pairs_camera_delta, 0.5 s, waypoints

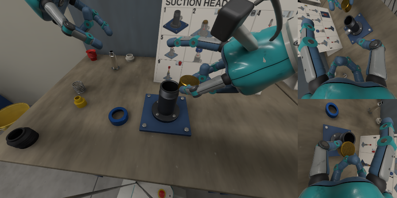R 88 -35 222, -51 16 85, 66 -56 50, 34, tips 0 -26 123, 87 0 115, 0 22 124, 17 0 79. L -98 -132 223, 71 48 51, -1 74 -68, 60, tips 0 37 123, 88 0 115, 0 -37 123, 17 0 79. Base. Head 16 48. Camera 301, 0 -67 -74

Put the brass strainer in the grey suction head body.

R: position x=-17 y=-11 z=+17 rotation rx=+0.5 ry=-1.0 rz=+0.9 grip=-14 thumb thumb_x=+0 thumb_y=+8 thumb_z=-3 index index_x=+0 index_y=+0 index_z=+0 middle middle_x=+0 middle_y=-10 middle_z=-4 ring ring_x=+0 ring_y=+0 ring_z=+1 | L: position x=+0 y=+0 z=+0 rotation rx=+0.1 ry=-0.1 rz=+0.1 grip=-1 thumb thumb_x=+0 thumb_y=+0 thumb_z=+0 index index_x=+0 index_y=+0 index_z=+0 middle middle_x=+0 middle_y=+0 middle_z=+0 ring ring_x=+0 ring_y=+0 ring_z=+1
